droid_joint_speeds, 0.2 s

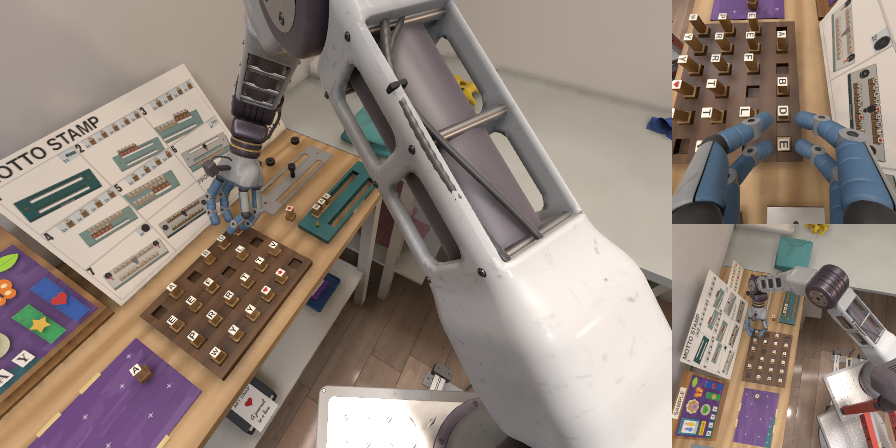R joints -34 55 83 35 64 -48, 687 434 47, -50 28 -82, 49 87 0, 25, tips 18 -20 147, 18 21 146, -18 20 146, -18 -21 146. Torso joints 430. Base. Head 2 52. Camera 278 193 578, 61 2 -79, 4 -100 0

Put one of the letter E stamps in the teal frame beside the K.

[0.00, 0.06, -0.01, 0.01, -0.04, -0.03, 0.87, 0.000, 0.012, 0.000, 0.000, -0.007, 0.000, 0.000, -0.008, 0.000, 0.000, 0.007, 0.000, 0.000, 0.000, 0.000, 0.00, 0.00, 0.00]
